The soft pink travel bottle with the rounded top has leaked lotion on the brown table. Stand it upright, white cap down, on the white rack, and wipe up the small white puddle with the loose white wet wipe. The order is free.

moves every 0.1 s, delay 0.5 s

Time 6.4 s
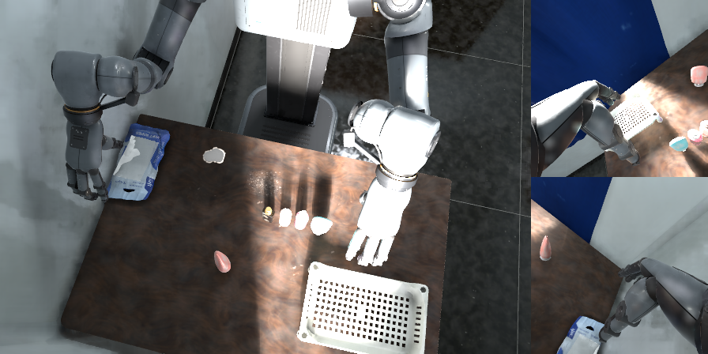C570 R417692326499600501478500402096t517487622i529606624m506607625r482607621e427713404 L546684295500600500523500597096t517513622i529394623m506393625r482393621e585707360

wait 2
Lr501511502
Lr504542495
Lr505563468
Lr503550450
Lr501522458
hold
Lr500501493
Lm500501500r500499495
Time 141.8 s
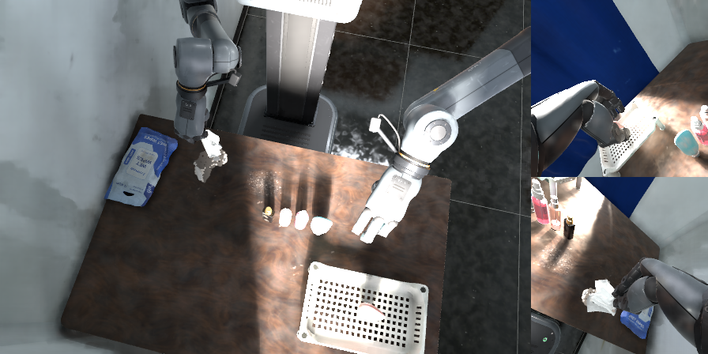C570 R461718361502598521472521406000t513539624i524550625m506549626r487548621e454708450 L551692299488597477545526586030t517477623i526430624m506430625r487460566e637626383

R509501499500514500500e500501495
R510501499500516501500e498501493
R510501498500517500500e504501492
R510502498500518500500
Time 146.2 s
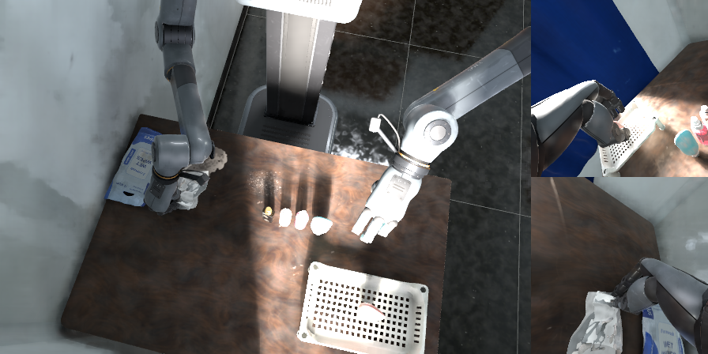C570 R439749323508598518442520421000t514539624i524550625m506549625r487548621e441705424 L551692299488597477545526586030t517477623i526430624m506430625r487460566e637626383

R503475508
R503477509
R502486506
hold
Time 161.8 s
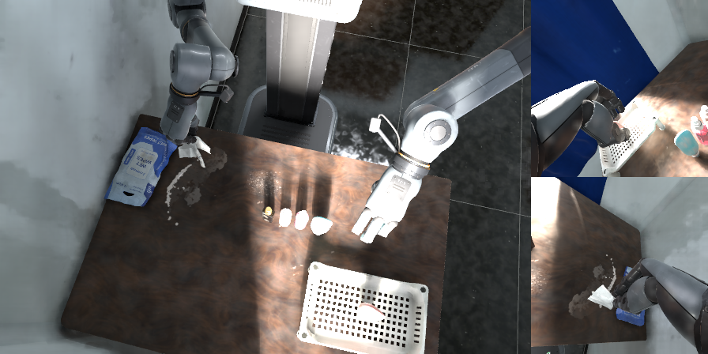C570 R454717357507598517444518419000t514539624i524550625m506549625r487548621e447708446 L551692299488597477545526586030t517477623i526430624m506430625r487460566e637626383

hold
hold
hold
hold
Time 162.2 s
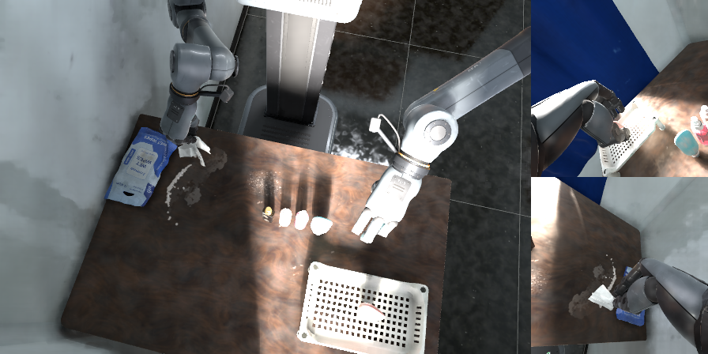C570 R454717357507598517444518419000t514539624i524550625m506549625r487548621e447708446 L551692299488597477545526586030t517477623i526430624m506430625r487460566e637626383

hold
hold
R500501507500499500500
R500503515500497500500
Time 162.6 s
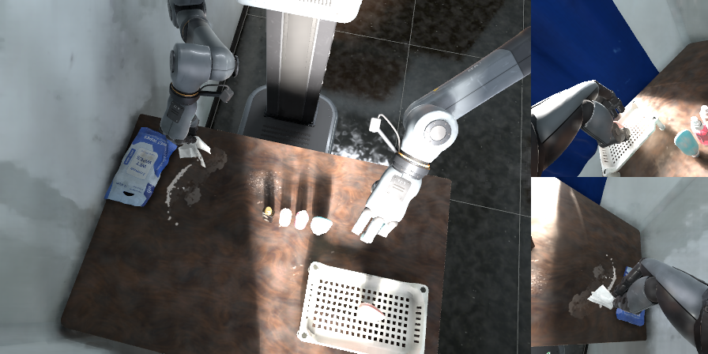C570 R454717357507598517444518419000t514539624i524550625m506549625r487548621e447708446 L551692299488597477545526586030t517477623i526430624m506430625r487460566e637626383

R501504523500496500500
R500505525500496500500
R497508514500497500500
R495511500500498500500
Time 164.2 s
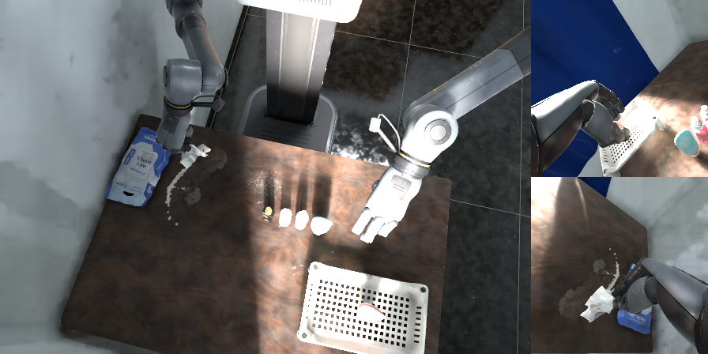C570 R448731356506598517449518416000t514539624i524550625m506549625r487548621e444706453 L551692299488597477545526586030t517477623i526430624m506430625r487460566e637626383

R495514491501498499500
R496514492
R496513492500499500500
R496513492500499500500
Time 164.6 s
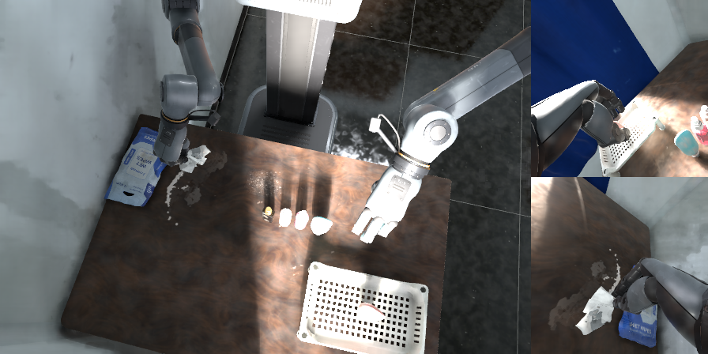C570 R445737351506598518450518415000t514539624i524550625m506549625r487548621e442706450 L551692299488597477545526586030t517477623i526430624m506430625r487460566e637626383

R495514492501498499500
R495513492501498499500
R494510488500496500500
R492507484500494500500
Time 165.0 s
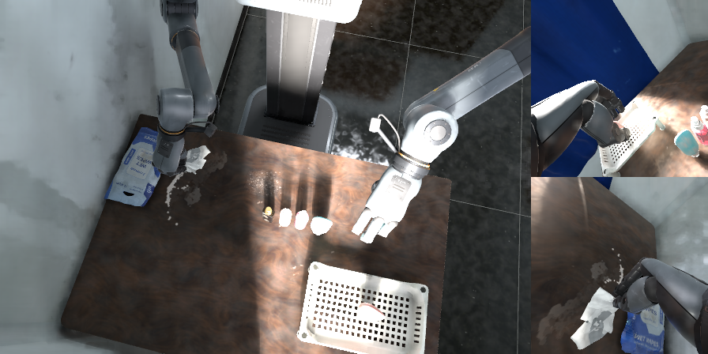C570 R444742347506598519452520415000t514539624i524550625m506549625r487548621e442706447 L551692299488597477545526586030t517477623i526430624m506430625r487460566e637626383

R492503480500492500500
R492501479500491500500
R492500478499491500500
R492500477499491500500
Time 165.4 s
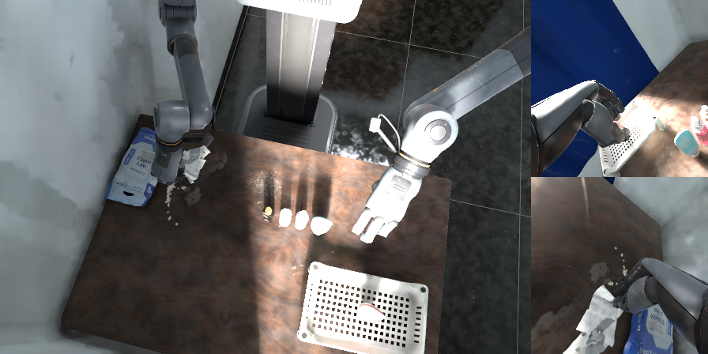C570 R442748343507598520455521414000t514539624i524550625m506549625r487548621e441706444 L551692299488597477545526586030t517477623i526430624m506430625r487460566e637626383

R494500476498491501500
R496500475497492501500
R498500475497493501500
R500500475497494502500
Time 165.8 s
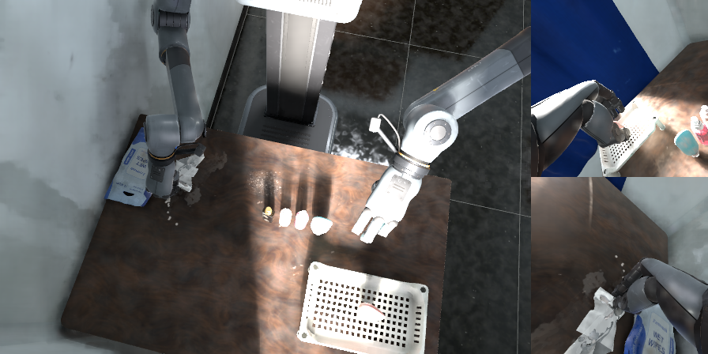C570 R438749333504598521467521408000t514539624i524550625m506549625r487548621e436705435 L551692299488597477545526586030t517477623i526430624m506430625r487460566e637626383

R500500474497494502500
R501500474497494501500
R501500474497496500500
R501500473497497500500
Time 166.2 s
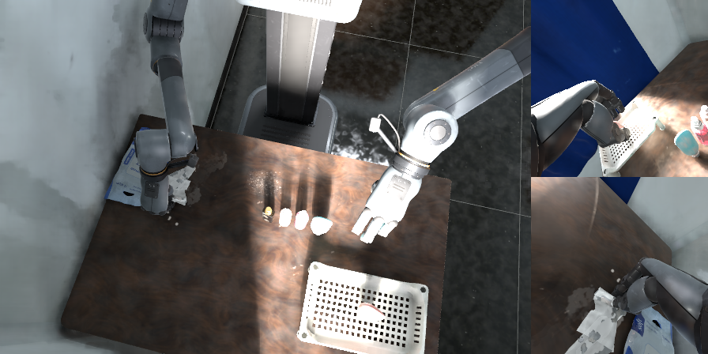C570 R436750324501598519478519404000t514539624i524550625m506549625r487548621e434703428 L551692299488597477545526586030t517477623i526430624m506430625r487460566e637626383

R502500473497498501500
R503500473497499501500
R503500472497499500500
R503500472497499500500
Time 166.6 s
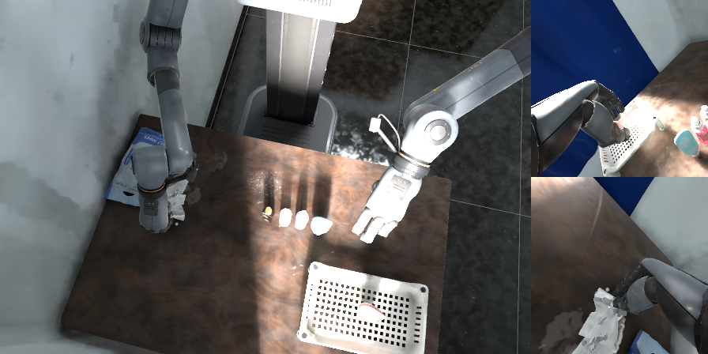C570 R436750312497599515486515402000t514539624i524550625m506549625r487548621e434701419 L551692299488597477545526586030t517477623i526430624m506430625r487460566e637626383

R503500473497498500500
R503500473497498501500
R502500473497499501500
R503500473497499500500
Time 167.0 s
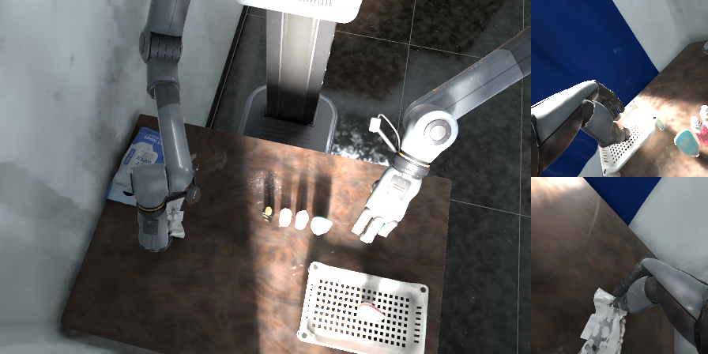C570 R437750300496599512488511401000t514539624i524550625m506549625r487548621e436698409 L551692299488597477545526586030t517477623i526430624m506430625r487460566e637626383

R502500477497499500500
R502500483
R501500491
R500500497499500500500
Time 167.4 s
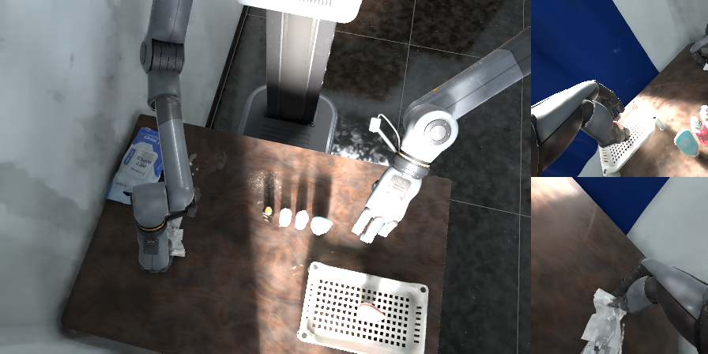C570 R438750286495600507491507401000t514539624i524550625m506549625r487548621e440692395 L551692300488597477545526586030t517477623i526430624m506430625r487460566e637626383

hold
hold
hold
hold
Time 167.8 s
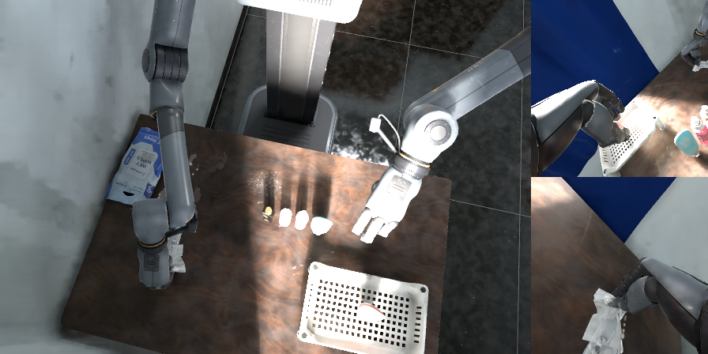C570 R439750278495600505492505400000t514539624i524550625m506549625r487548621e443687389 L551692299488597477545526586030t517477623i526430624m506430625r487460566e637626383

hold
hold
hold
R499493502
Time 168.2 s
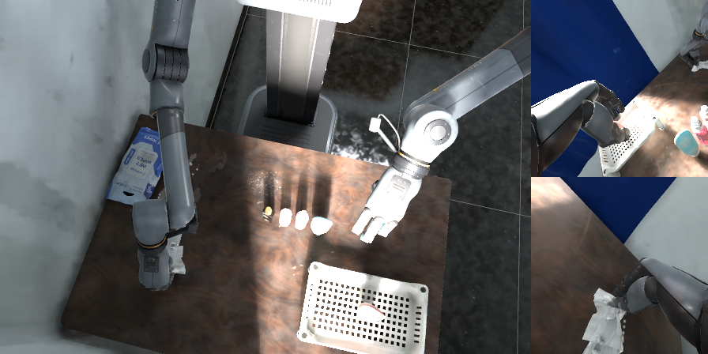C570 R439750278495600504492504400000t514539624i524550625m506549625r487548621e443687388 L551692300488597477545526586030t517477623i526430624m506430625r487460566e637626383

R498485504
R497479505
R497476506
R497474505
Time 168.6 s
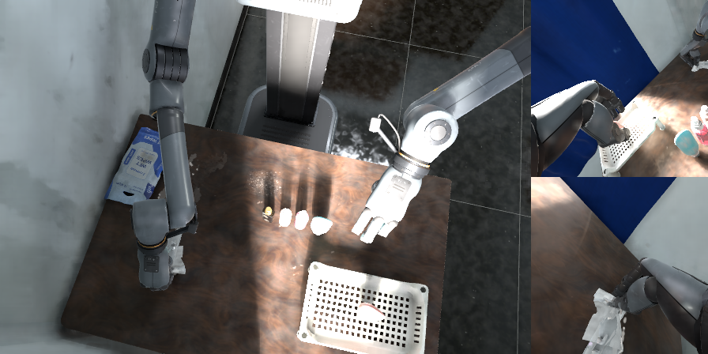C570 R439750278495600504492504400000t514539624i524550625m506549625r487548621e443687388 L551692299488597477545526586030t517477623i526430624m506430625r487460566e637626383

R496472504
R496471503498500500500e488498506
R494471501495499500500
R492470498493499501500
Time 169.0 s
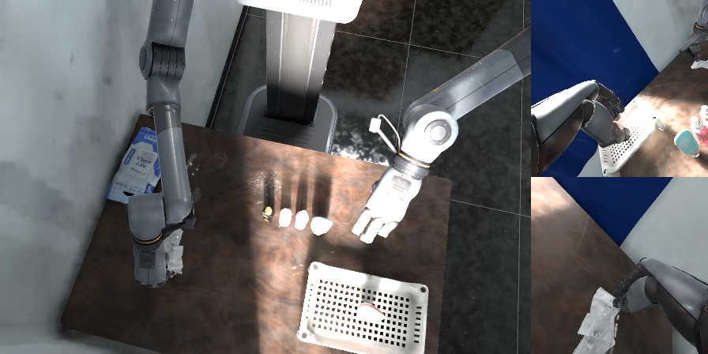C570 R438743280495600504492504400000t514539624i524550625m506549625r487548621e441688390 L551692299488597477545526586030t517477623i526430624m506430625r487460566e637626383

R492470497493500501500
R493475497494500500500
R495482497496500500500
R497490498498500500500
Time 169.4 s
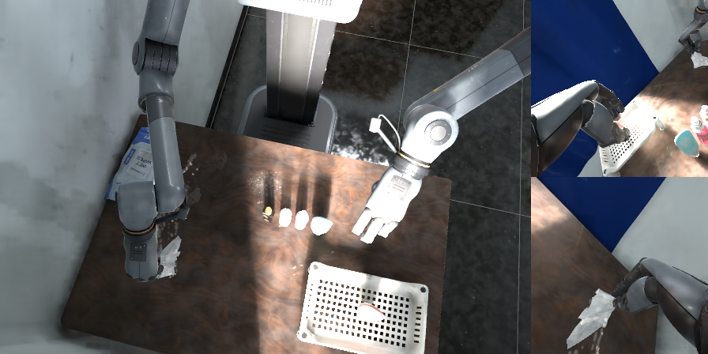C570 R436730281495600501492501400000t514539624i524550625m506549625r487548621e437688393 L551692299488597477545526586030t517477623i526430624m506430625r487460566e637626383

hold
hold
hold
hold
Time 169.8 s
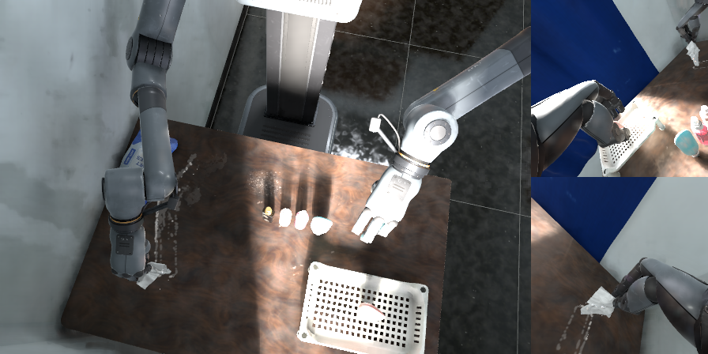C570 R433718279494599491493491401000t514539624i524550625m506549625r487548621e433688395 L551692299488597477545526586030t517477623i526430624m506430625r487460566e637626383

hold
hold
hold
hold
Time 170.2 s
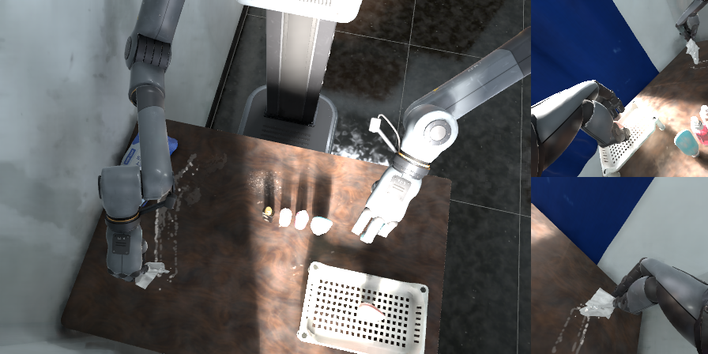C570 R433717279494599490493490401000t514539624i524550625m506549625r487548621e432688395 L551692299488597477545526586030t517477623i526430624m506430625r487460566e637626383

hold
hold
hold
hold
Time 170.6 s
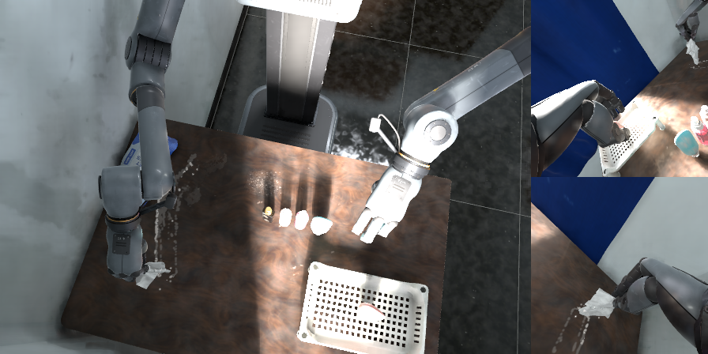C570 R433717279494599490493490401000t514539624i524550625m506549625r487548621e432688395 L551692299488597477545526586030t517477623i526430624m506430625r487460566e637626383

hold
hold
hold
hold
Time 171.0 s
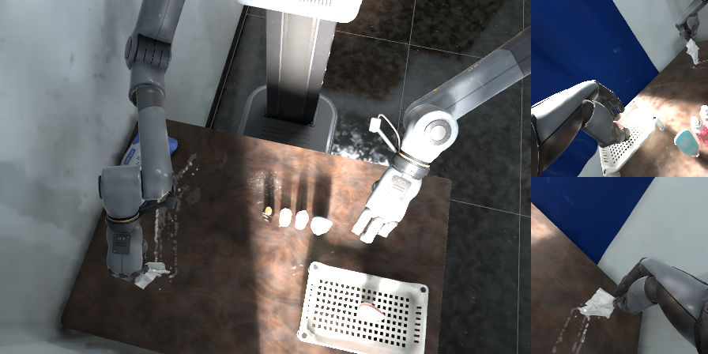C570 R433717279494599491493490401000t514539624i524550625m506549625r487548621e432688395 L551692299488597477545526586030t517477623i526430624m506430625r487460566e637626383

hold
hold
hold
hold
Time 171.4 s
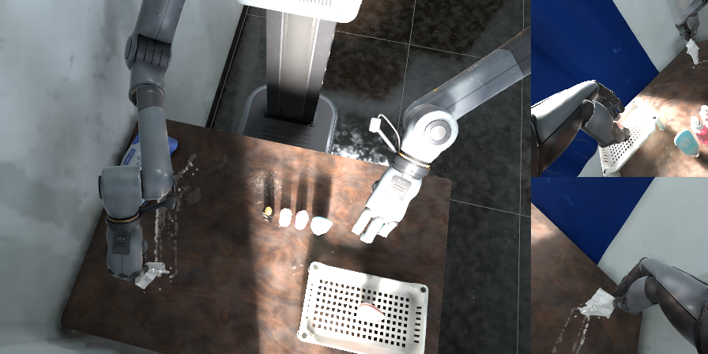C570 R433717279494599491493490401000t514539624i524550625m506549625r487548621e432688395 L551692299488597477545526586030t517477623i526430624m506430625r487460566e637626383

hold
hold
hold
hold
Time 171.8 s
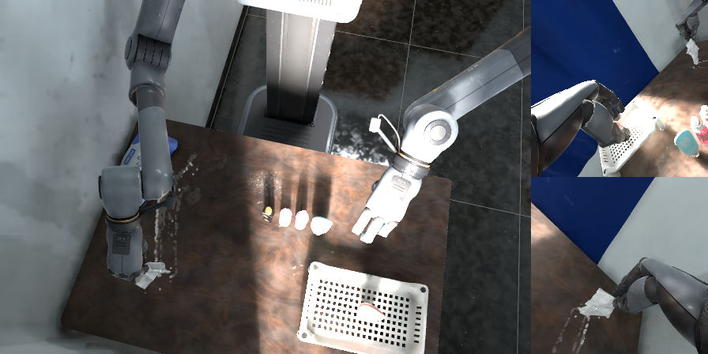C570 R433717279494599490493490401000t514539624i524550625m506549625r487548621e432688395 L551692299488597477545526586030t517477623i526430624m506430625r487460566e637626383

hold
hold
hold
hold
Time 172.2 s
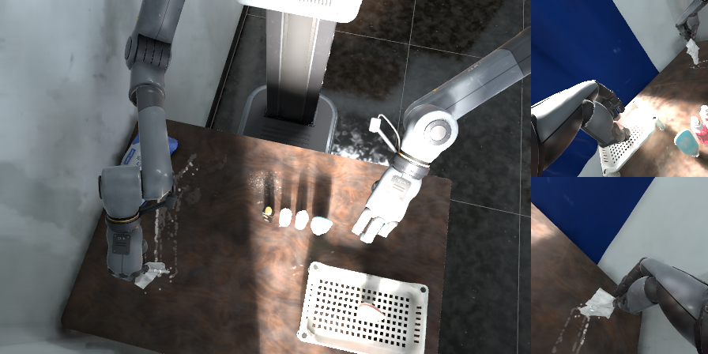C570 R433717279494599491493490401000t514539624i524550625m506549625r487548621e432688395 L551692299488597477545526586030t517477623i526430624m506430625r487460566e637626383

hold
hold
hold
R500501493500499500500
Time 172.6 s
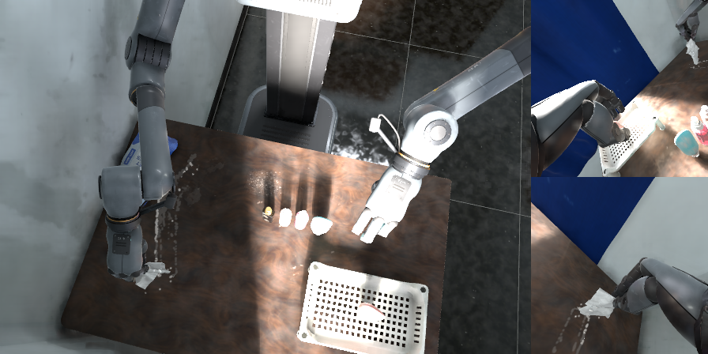C570 R433717279494599491493490401000t514539624i524550625m506549625r487548621e432688395 L551692299488597477545526586030t517477623i526430624m506430625r487460566e637626383

R500502485500498501500
R501503477500497501500
R501504473500496501500
R502506476499496501500
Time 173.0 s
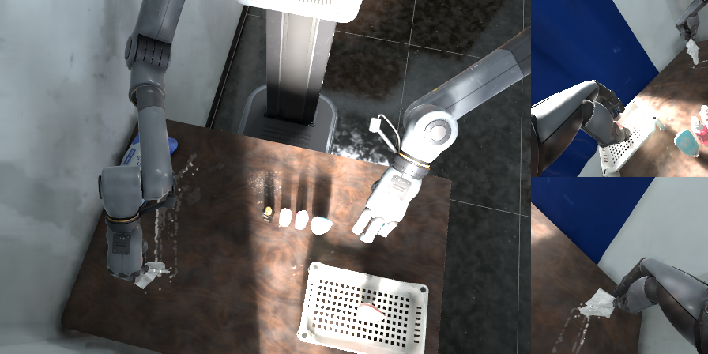C570 R433717279494599491493490401000t514539624i524550625m506549625r487548621e432688395 L551692299488597477545526586030t517477623i526430624m506430625r487460566e637626383

R502509483499497501500
R501513497
R501516508
R501517514
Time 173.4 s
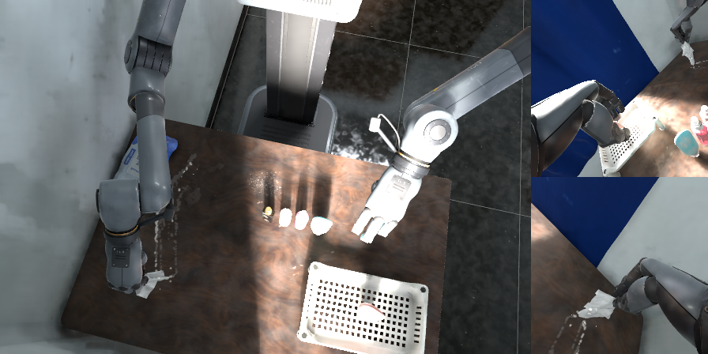C570 R433718271494599491496490401000t514539624i524550625m506549625r487548621e434684390 L551692299488597477545526586030t517477623i526430624m506430625r487460566e637626383

R500515514
R500515514
R500515514
R499514515
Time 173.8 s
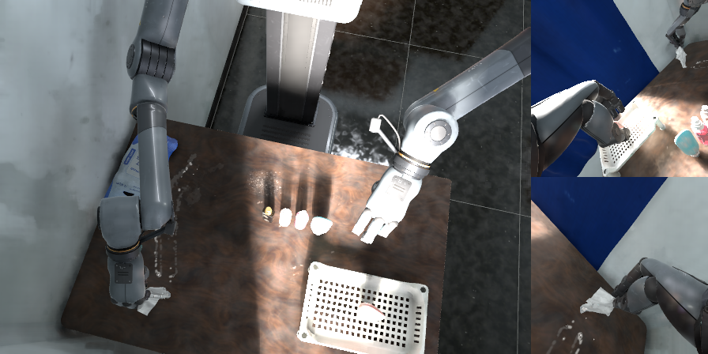C570 R434724267493599490500490400000t514539624i524550625m506549625r487548621e437681385 L551692299488597477545526586030t517477623i526430624m506430625r487460566e637626383

R498513516
R498512516
R498512516
R498511516
